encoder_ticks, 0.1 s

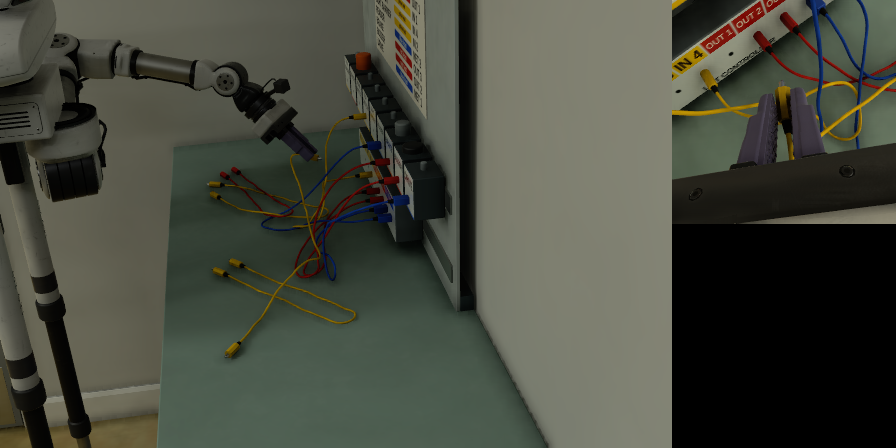R joints -102 109 90 123 65 34 11, 697 182 155, 65 -32 -69, -44 -90 0, 13. Torso joints 605. Base. Camera 531 -1659 871, 10 90 -43, 99 -14 -6
889,3291,3072,3446,2790,2431,2177,13,605,0,0,2048

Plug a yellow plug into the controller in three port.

866,3285,3123,3445,3040,2338,1897,0,604,0,0,2048
